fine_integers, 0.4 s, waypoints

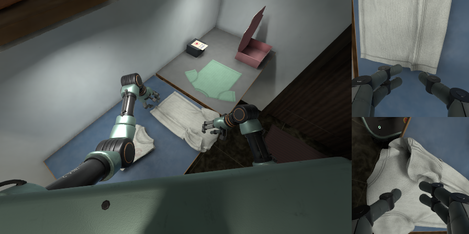R 390 -211 874, 14 38 -92, 25 88 40, 28, tips 0 -23 146, 12 22 147, -12 22 147. L 609 72 863, 16 -29 -94, -66 68 -32, 25, tips 0 22 145, 12 -21 147, -12 -21 147. Base. Camera 119 -8 1540, 49 -5 -87, -11 -99 0
38953,-21100,87361,4241,29670,6142,2802,0,-2316,14555,1151,2194,14671,-1152,2198,14657,60943,7156,86251,-11352,28356,-5156,2539,0,2179,14545,1152,-2080,14688,-1152,-2060,14656,0,0,0

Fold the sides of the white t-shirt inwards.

42061,-21501,88163,3071,29780,5196,2782,0,-2349,14532,1152,2205,14665,-1152,2209,14651,61040,7972,87697,-11300,28022,-5955,2534,0,2191,14542,1152,-2150,14664,-1151,-2072,14650,3,-1,-1
